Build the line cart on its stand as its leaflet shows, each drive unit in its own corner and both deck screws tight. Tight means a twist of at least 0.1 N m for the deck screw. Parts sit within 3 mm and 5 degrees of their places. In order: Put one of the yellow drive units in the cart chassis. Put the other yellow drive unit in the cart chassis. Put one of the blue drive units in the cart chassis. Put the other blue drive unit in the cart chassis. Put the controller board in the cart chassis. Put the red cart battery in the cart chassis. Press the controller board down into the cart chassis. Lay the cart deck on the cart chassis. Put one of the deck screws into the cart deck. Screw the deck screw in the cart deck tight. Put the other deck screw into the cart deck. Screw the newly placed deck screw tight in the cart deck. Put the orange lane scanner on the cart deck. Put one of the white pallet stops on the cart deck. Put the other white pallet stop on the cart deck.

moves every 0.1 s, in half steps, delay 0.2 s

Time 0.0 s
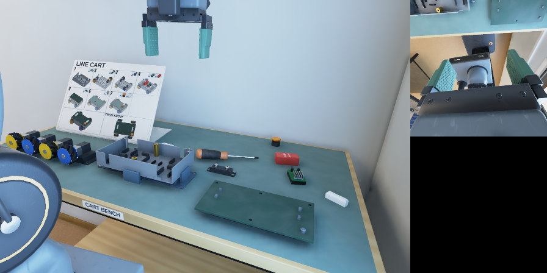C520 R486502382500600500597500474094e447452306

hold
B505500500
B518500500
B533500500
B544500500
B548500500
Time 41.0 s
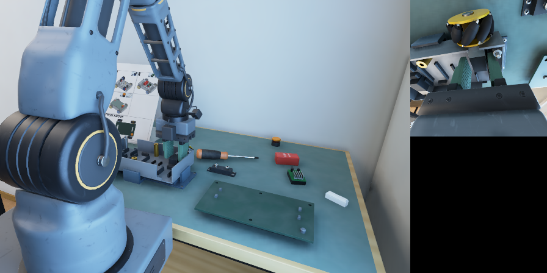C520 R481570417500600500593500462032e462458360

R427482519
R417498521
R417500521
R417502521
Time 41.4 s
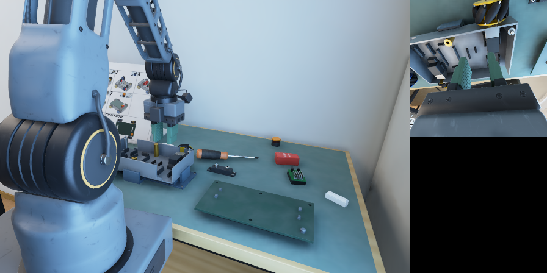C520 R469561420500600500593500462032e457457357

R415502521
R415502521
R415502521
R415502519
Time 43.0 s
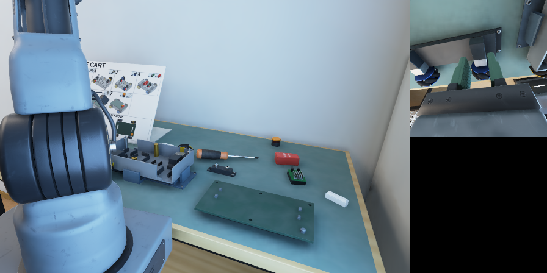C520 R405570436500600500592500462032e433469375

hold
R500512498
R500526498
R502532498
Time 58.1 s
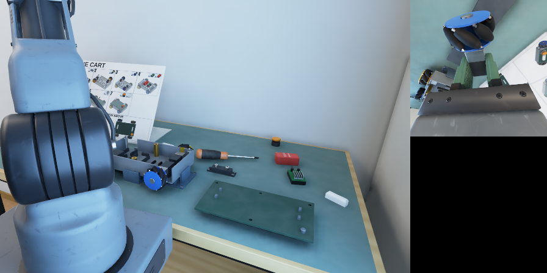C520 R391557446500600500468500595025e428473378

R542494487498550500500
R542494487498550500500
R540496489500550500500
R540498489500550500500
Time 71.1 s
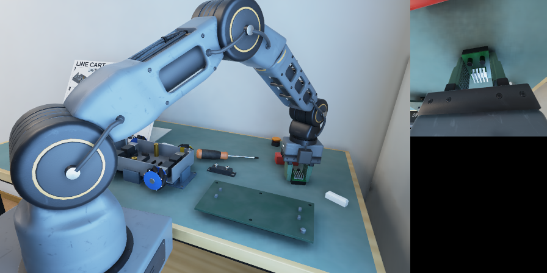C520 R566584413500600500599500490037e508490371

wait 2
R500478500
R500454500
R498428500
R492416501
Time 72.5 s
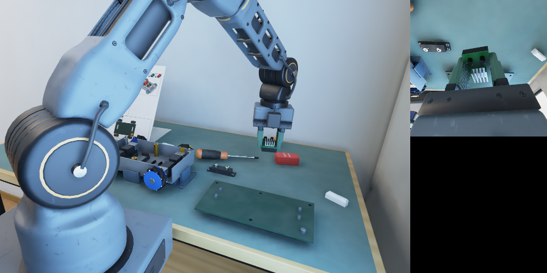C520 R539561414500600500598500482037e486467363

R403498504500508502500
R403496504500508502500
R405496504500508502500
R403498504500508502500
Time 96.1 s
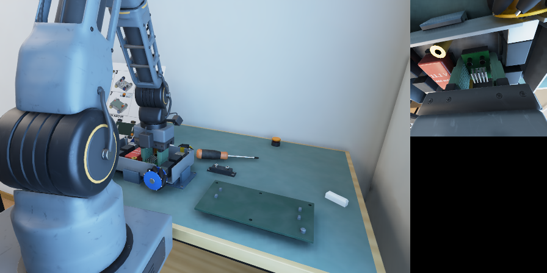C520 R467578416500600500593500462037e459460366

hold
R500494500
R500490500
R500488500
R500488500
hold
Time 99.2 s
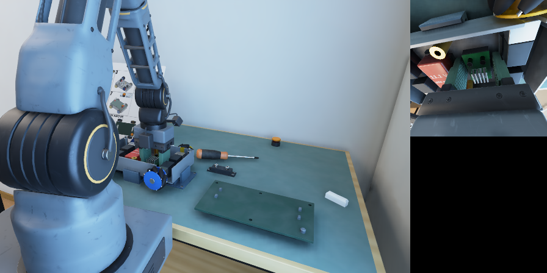C520 R466578416500600500593500462047e459460367

hold
hold
hold
R500486500
R500472500
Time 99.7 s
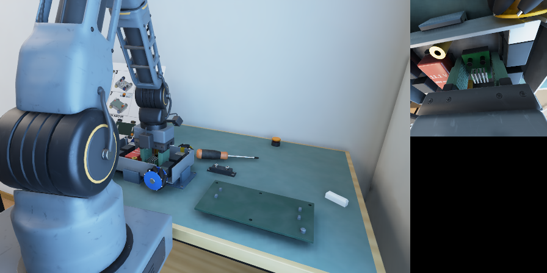C520 R467578416500600500593500462043e459460367

R500456500
R500444500
R506442497
R515450490
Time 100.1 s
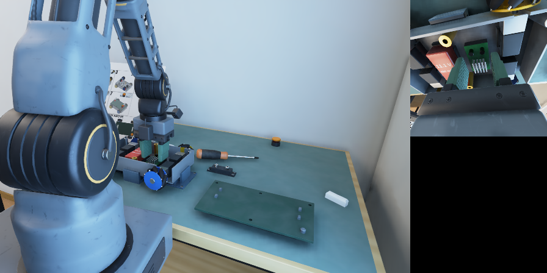C520 R467569416500600500593500462043e458457360

R529470478498500498500
R543490465497500496500
R550500460497500494500
R550502460497500494500
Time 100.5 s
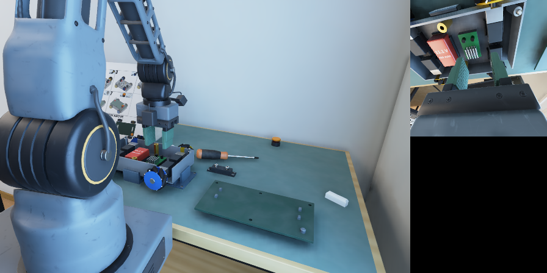C520 R473562411502600499593498462043e458454352

R549500462497500494500
R549500462497500494500
R550500460499500494500
R550500460499500494500
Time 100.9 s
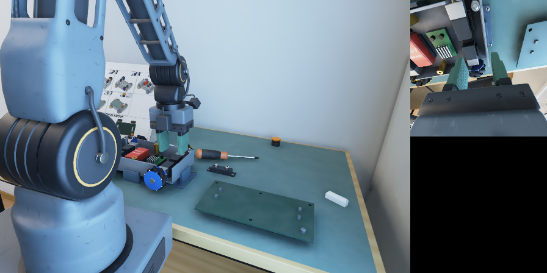C520 R484562403506600497592493463043e459453347

R549500462497500494500
R549502462497500494500
R549502462497500494500
R549502462497500494500
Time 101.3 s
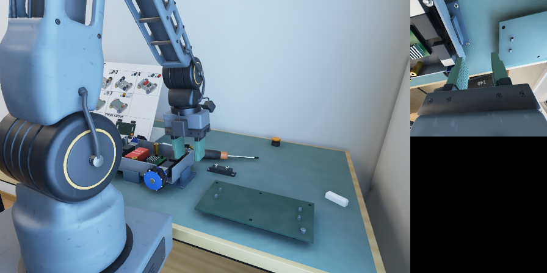C520 R495562394510599496592489463043e460452344

R549508462497500494500
R543520467
R527538479
R511552491498500498500
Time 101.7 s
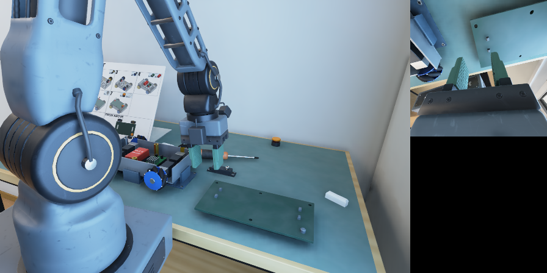C520 R505564386514599494592485463043e463453343

R502548498
R500534500
R500518500
hold
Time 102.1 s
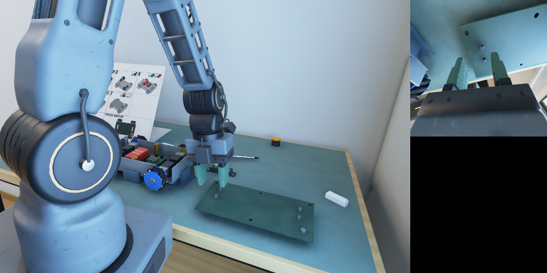C520 R506574384514599494592484463043e469455350

hold
hold
R500502500
R500504500
R500506500
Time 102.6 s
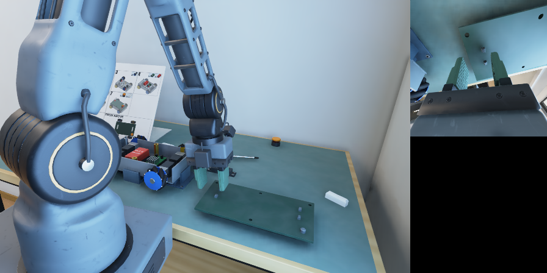C520 R507575384515599494592484463043e469455351

R500508500
R500508500
R500508500
R500508500
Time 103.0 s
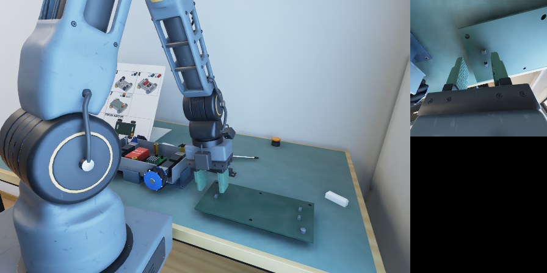C520 R506577384515599494592484463043e470456352

R500508500
R500506500
R500508500
hold
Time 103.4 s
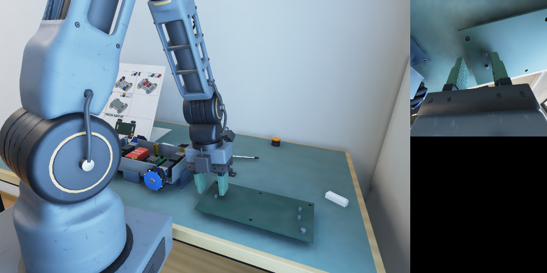C520 R506578384515599494592484463043e471457354

hold
R500500500
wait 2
R502502500502502500500
R502504500
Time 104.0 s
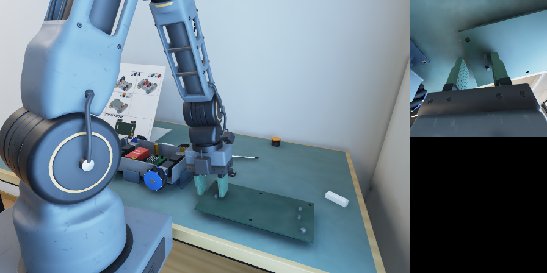C520 R506579384515599494592484463043e472457354

hold
hold
hold
R500500500500500500460
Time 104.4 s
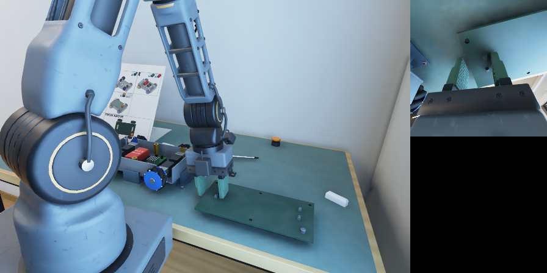C520 R507580384514599494591485462043e472457355

R500500500500500500460
R500500500500500500460
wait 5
R500500500500500500460
R500500500500500500466
hold
hold
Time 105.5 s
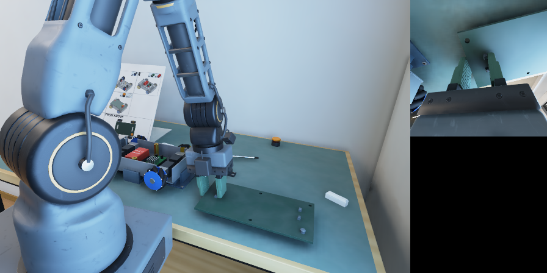C520 R507580385514599494591485462032e472457354

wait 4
R500498500
hold
R500496500
R500494500
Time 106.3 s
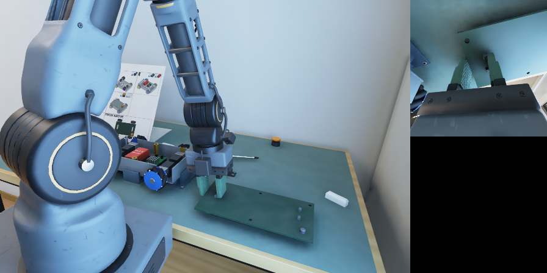C520 R507580385514599495591485462032e472457354

R500492500
hold
R500496500
R502496500
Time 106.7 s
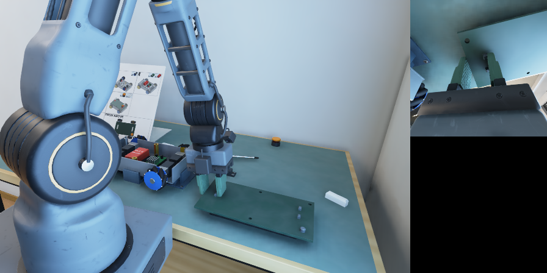C520 R507579385514599495591485462032e472457353

R502496500
hold
R500496500498500498500
hold
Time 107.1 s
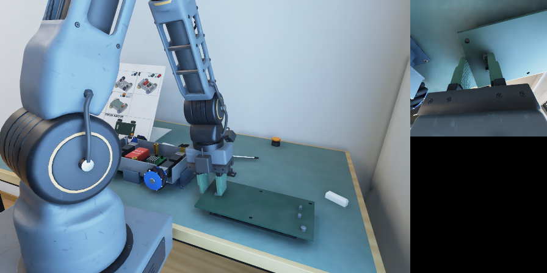C520 R507578385514599495591485462032e472457353

hold
R500488500
R500474500
R498458498
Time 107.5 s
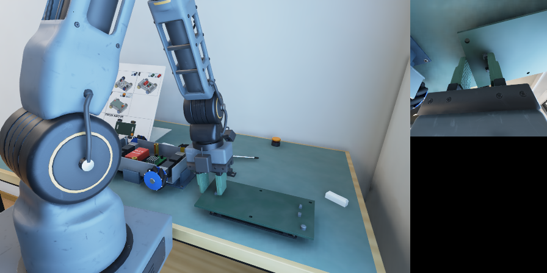C520 R507577385514599494591485462032e471456352

R500448500
R500444500
R496444501
R485452508
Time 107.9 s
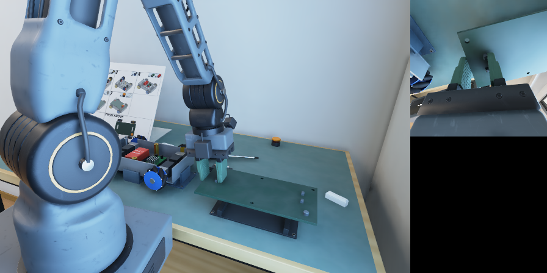C520 R507566385514599494591484462032e464453344

R473464519
R462480525
R458492529
R456498531
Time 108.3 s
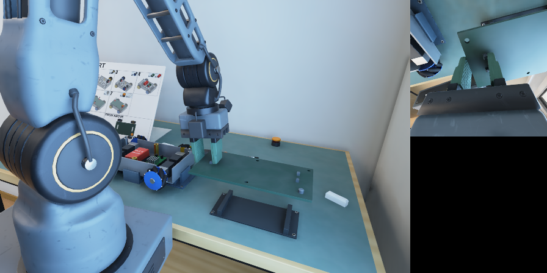C520 R501558388515599494591484462032e459452339

R453500532
R454500530
R454500530
R454500530
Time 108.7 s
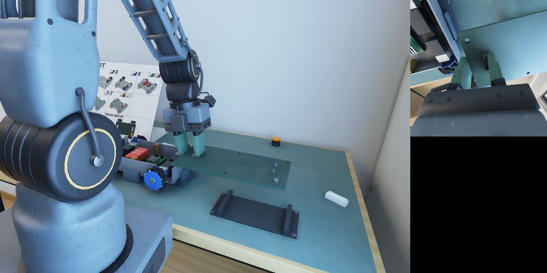C520 R491558395515599494591484462032e458452341

R454500530
R454500530
R454500530
R454500530
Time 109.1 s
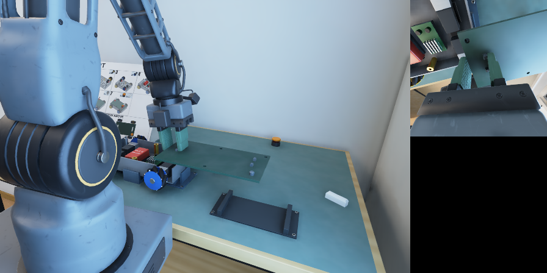C520 R480558402515599494591484462032e457452344

R455498533
R456500531
R453500532
R454500530
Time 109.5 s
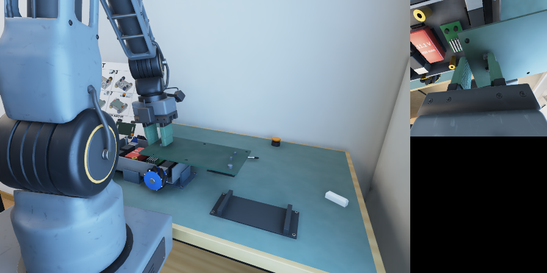C520 R470558409515599494591484462032e455453349

R454498530
R454498530500498500500
R454498530
R454500530
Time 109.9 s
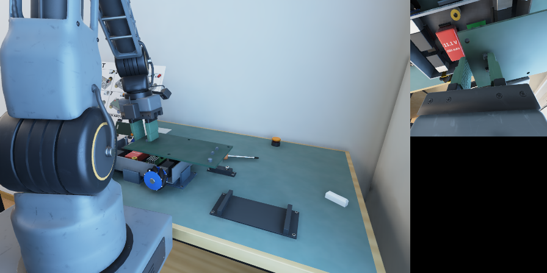C520 R459558416515599494591484463032e453455354

R454500530
R454498530
R454498528
R454498528
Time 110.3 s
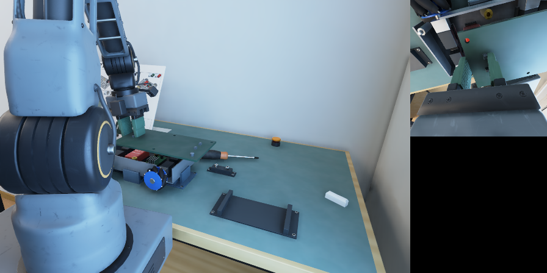C520 R449558423514599494592484463032e450457360

R454502528
R460510527
R467520524
R480526514
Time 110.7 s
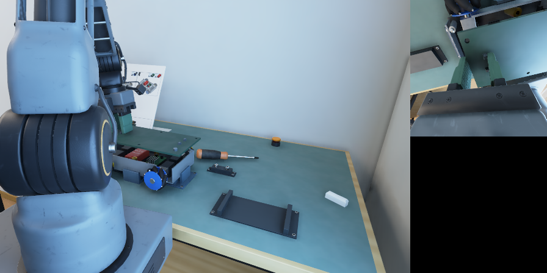C520 R439559429514599494592484463032e446459366

R494524503
R500514500
hold
hold
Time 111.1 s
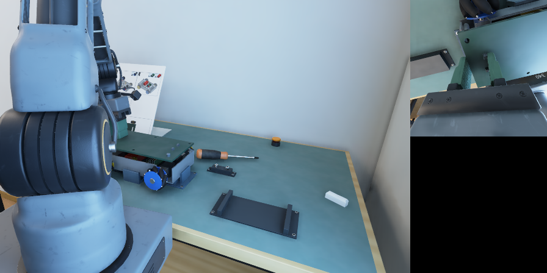C520 R436564431514599494592485463032e444462370

hold
R502498498
R502500498500500498500
R502502498
R502502498
R502502500
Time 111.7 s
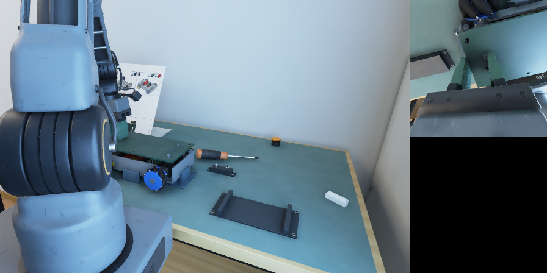C520 R437565431514599495592485463032e444462369

R502504500
hold
R500504500
R500504500
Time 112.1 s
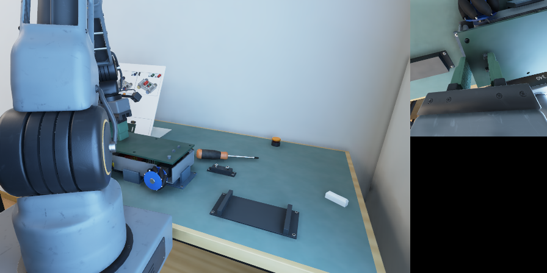C520 R437566431514599495592485463032e444462370

R500504500
hold
R500502498
R500504498
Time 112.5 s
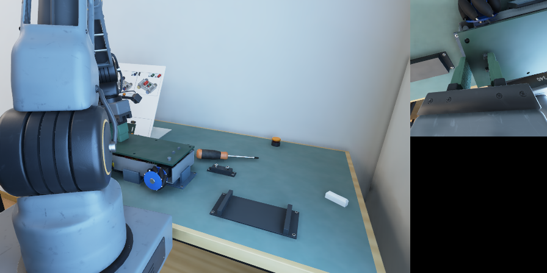C520 R437567431515599495592485463032e444462371

hold
R502504500
R502504500
R500498500
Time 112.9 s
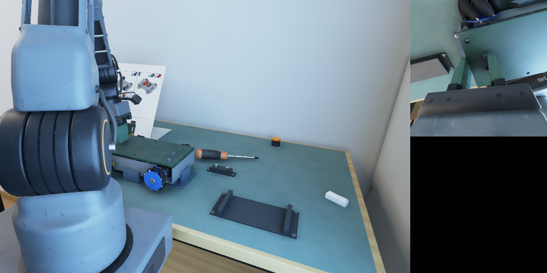C520 R437567431515599495592485463032e444463371

hold
hold
hold
hold
